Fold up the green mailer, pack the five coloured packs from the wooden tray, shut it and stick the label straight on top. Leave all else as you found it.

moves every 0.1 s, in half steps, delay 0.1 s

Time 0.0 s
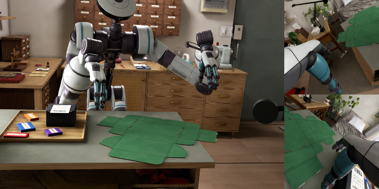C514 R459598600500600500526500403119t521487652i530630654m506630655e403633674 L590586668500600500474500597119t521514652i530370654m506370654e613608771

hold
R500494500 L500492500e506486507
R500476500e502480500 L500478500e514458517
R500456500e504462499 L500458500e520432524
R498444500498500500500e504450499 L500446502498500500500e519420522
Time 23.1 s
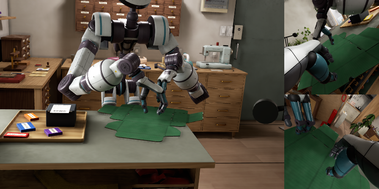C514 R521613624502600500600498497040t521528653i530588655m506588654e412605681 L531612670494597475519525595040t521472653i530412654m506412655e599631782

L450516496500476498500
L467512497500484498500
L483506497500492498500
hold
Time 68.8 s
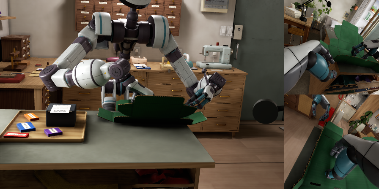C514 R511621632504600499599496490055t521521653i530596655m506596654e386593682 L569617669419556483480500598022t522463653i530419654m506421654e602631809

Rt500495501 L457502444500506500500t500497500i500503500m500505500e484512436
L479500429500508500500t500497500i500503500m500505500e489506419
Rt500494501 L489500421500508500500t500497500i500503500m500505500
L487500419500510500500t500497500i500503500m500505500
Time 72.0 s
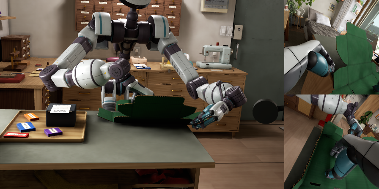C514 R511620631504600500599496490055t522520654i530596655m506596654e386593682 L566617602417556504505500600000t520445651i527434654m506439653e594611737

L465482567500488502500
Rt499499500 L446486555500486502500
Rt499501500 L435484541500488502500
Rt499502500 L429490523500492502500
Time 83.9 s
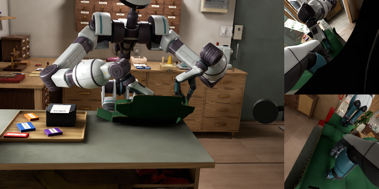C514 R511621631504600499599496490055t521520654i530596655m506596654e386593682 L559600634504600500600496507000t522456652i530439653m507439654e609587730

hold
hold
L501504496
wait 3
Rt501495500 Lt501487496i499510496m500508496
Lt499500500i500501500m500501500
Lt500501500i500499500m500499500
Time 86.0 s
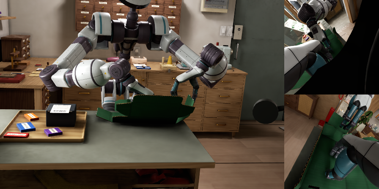C514 R511621631504600499599496490055t522520653i530596655m506596654e386593682 L560600634504600500600496507058t521485653i529407655m506407655e609587730

Rt501497501 Lt500499500
Rt501497502
hold
L500494498
L497478497
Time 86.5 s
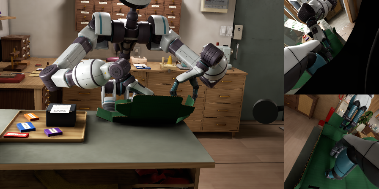C514 R511620631504600499599496490054t521521654i530596655m506596654e386593682 L560600634504600500600496507060t521485653i530405655m506404655e609587730

L495458495
L495446495500500502500
Rt501496500 L511450496500500508500
L541468499500500518500t500499500
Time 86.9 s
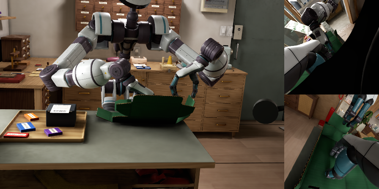C514 R511620631503600499599496490054t521521654i530596655m506596654e387593682 L559591634503600500600497507060t521485653i529405655m506404655e609583727

L568486502498498529500
Rt501495500 L581504505497498535500t500498500
L581512505499500535500t500497500
L575514504498500531500t500497500
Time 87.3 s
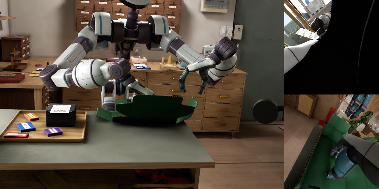C514 R512621631504600499599496490055t521520653i530596655m506596654e386593682 L571588635482598498598518507059t521484653i529405655m506404655e613586733

L560510502499500525500t500497500
L543508499499500516500
L524506499500500508500e508496507
L510506498t500499500
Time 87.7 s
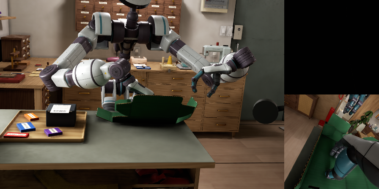C514 R511621631504600499599496490055t521520653i530596655m506596654e386593682 L582589635466594498594534507056t521481653i529405655m506404655e615587736

L502504498500500500500
hold
hold
L485512497502500498500t500497500i500504500m500504500
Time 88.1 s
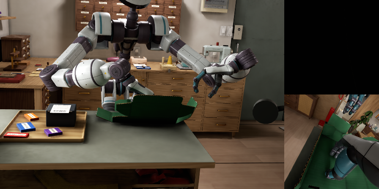C514 R511621631504600499599496490055t521520653i530596655m506596654e386593682 L582590635466594497594534507055t522480653i529405655m506404655e615587736

L469522497501500496500t500493500i500505500m500507500
L458538497501500496500t500490500i500505500m500505500
L462544494501500496500t500496500i500505500m500505500
L468550495t500497500i500505500m500505500
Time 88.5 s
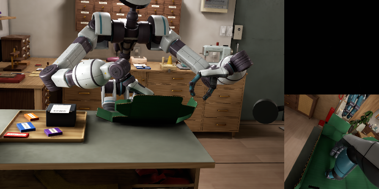C514 R511621631504600499599496490055t521520653i530596655m506596654e386593682 L575596635469595498595531507041t522472653i529410655m506410655e613591737

L472548496t500497500i500505500
L479546498t500501500i500501500m500501500
L485536497t500494499i500505499m500502499
L493522497t499500500i500501500m500501500
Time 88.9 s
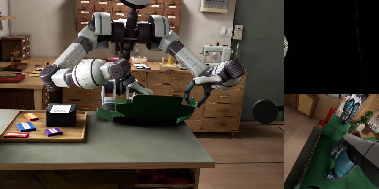C514 R511621631504600499599496490055t521520653i530596655m506596654e386593682 L571605635469595498595531507036t522471653i529415655m506414654e610595738

Lt500498500i500502500m500501500
Lt500493499i500504499m500503499
Rt501497501 Lt500499500i500499500m500499500
Lt500501500m500499500
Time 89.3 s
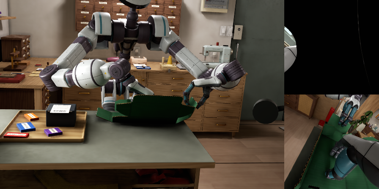C514 R511621631504600499599496490055t521520653i530596655m506596654e386593682 L571606635469595498595531507028t522466652i529418654m506416654e610596738

hold
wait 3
Lt500498500i500503500m500503500
Lt500496500i500505500m500504500
Lm500504500
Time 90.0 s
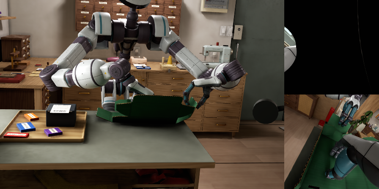C514 R511621631504600499599496490055t521521653i530596655m506596654e386593682 L571606635469595498595531507031t521468653i529417655m506416654e610596738

Lt500497500i500505500m500504500
Lt500497500i500505500m500504500
Li500505500m500504500
Lt500497500i500505500m500504500
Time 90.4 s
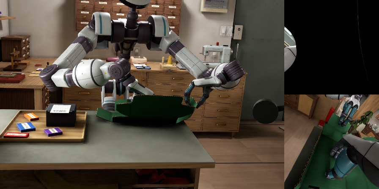C514 R511621631504600499599496490055t521521653i530596655m506596654e386593682 L571606635469595498595531507022t522464653i529423655m506421654e610596738

Lt500497500i500505500m500504500
Lt500497500i500505500m500504500
Lt500497500i500505500m500504500
Lt500497500i500505500m500504500
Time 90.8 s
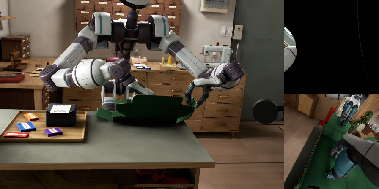C514 R511621631504600499599496490055t521521653i530596655m506596654e386593682 L571606635469595498595531507013t522461653i529429655m506426654e610596738

Rt501496501 Lt500497500i500506500m500504500
Lt499496500m500505500
Lm500505500
Lt500496500m500505500
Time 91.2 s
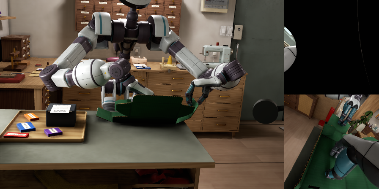C514 R511621631504600499599496490055t521521653i530596655m506596654e386593682 L571606635469595498595531507004t522457653i529434655m506431654e610596738

Lt501495499i500505498m500501499
Rt501496500 Lt502482494i500514494m500504497
Lt504470487i499522490m500507495
Lt504468485i499524488m500509495
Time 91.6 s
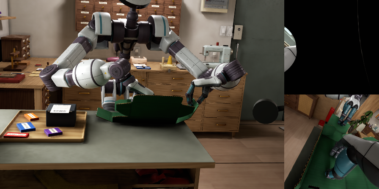C514 R511621631503600499599496490055t521520653i530596655m506596654e386593682 L571606635469595498595531507000t522455653i530436654m506435653e610596738

Lt504468486i498525489m501509496
Li498525488
L502500498
L500500498499500496500
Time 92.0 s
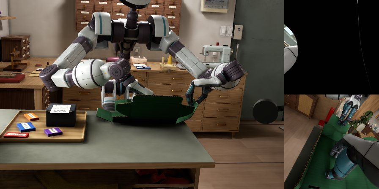C514 R511621631504600499599496490055t521520653i530596655m506596654e386593682 L570606635469595498595531507000t522454652i529436655m507435653e610596738

L495496497500500492500
L489494496501500487500
L481490496502500481500
L471488496500500473500
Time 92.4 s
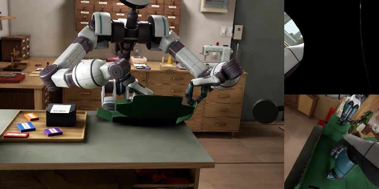C514 R511621631504600499599496490055t521520653i530596655m506596654e386593682 L569605635475597499596525507000t522454652i529437655m507436653e610594737

L462484494502500469500
L452480494503502467500
Rt501497501 L441476492503502467500
L432478490502500469500
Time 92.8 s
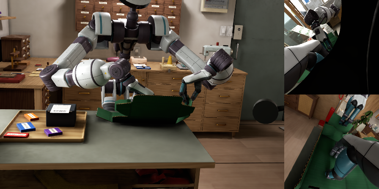C514 R512621631504600499599496490055t521520653i530596655m506596654e386593682 L562601635496600500600504507000t521453652i529437655m507436653e609589731

L430482490502500473500
Rt501497501 L433490492501500477500
Rt501497501 L435494492501502484500
L445500491501500487500e478488472
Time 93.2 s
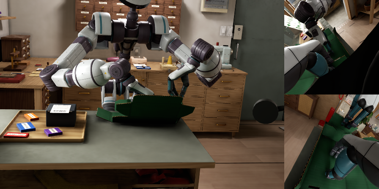C514 R511621632504600499599496490055t521520653i530596655m506596654e386593682 L549597634516599501598484507000t521453652i529437655m507435654e604584723

L453504492503500493500e481492478
L470508492502500498500
hold
L507510494
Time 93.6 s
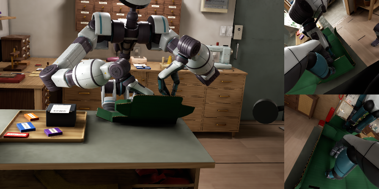C514 R511621632504600499599496490054t521521653i530596655m506596654e386593682 L541595633522597502597478507000t522453652i529436655m507435654e601582719

L530512496500500510500
L551514497499500515500
Rt502496500 L567514498500500518500
L571518499499500523500
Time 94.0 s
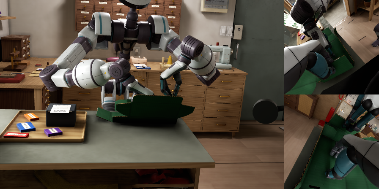C514 R511621632504600499599496490054t521521653i530596655m506596654e386594682 L547596633517599501598483507000t522453652i529436655m507435654e605584723

L568518502500500529500
L556518502500500527500
L541514499498500521500
L522510499
